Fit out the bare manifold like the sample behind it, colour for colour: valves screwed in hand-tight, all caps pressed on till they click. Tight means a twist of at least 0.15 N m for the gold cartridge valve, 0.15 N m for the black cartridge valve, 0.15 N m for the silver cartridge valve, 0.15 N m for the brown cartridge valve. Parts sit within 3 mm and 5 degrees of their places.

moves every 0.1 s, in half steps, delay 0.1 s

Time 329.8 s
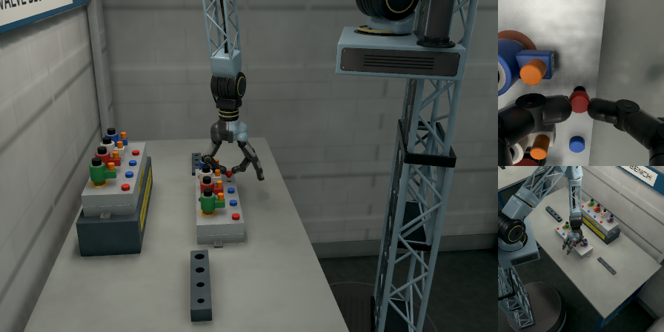C523 R489653586500600500599500511014t500479658i530598676m500516661r470595676e489470567

hold
hold
Rt500505497i500499500r500501500
R502502499t500508495i500501499m500488494r500504498
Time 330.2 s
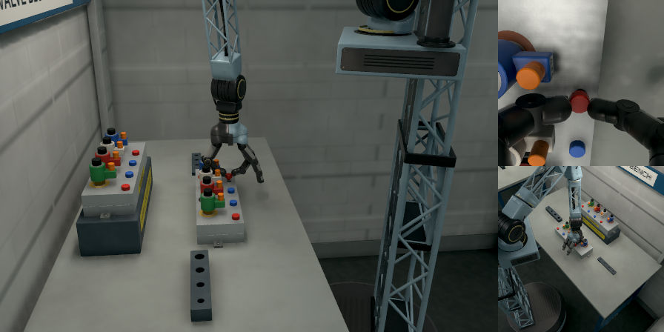C523 R488654586500600500599500511014t500479658i530598676m500516661r470595676e489471565

R502506499t500511493i500501499m500483490r500503499
R502508499i500500499r500501500
R502508499t500512493i500498501m500482490r500499501
R502508499r500497501
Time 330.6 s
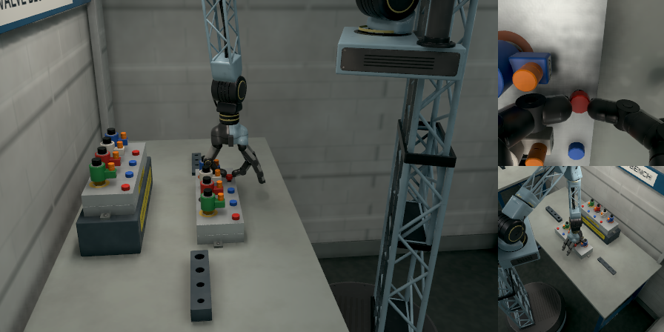C523 R489656586500600500599500511014t500479658i530598675m500516661r470598675e489473564

R500508500i500498501
R500508500
R500512500
R500514500
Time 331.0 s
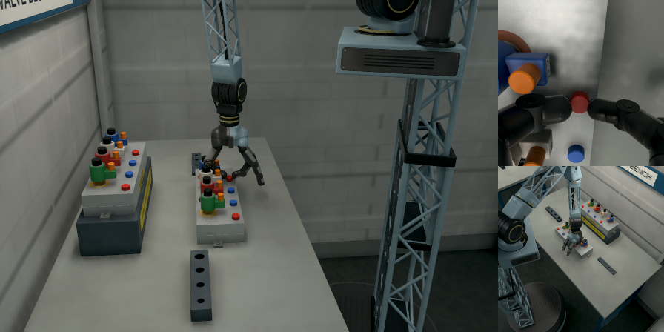C523 R489657586500600500599500511014t500479658i530595676m500516660r470595676e488474563

R500500500
hold
hold
hold
